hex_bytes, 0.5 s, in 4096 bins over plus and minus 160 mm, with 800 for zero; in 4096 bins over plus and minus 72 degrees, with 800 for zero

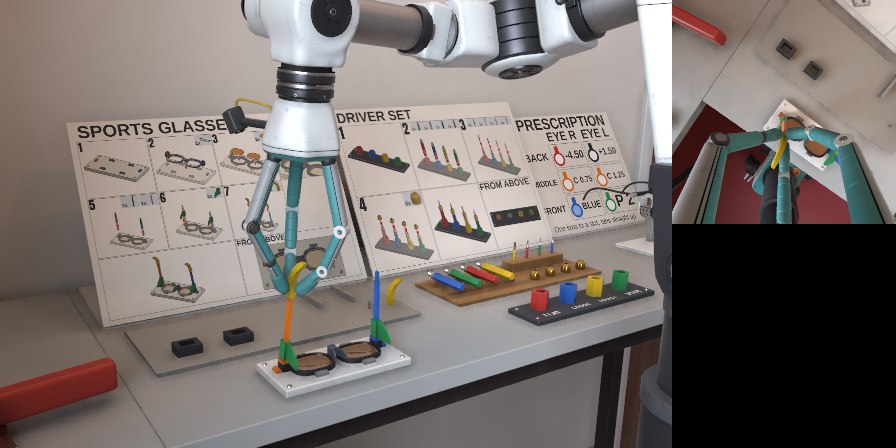R -50 251 736, -9 100 5, 79 4 61, 6, tips 0 -8 199, 8 5 200, -10 6 200. Camera 369, 0 24 97, 100 0 0

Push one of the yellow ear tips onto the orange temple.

800800800800800800FFF80080080080D80480C7F97FF80D
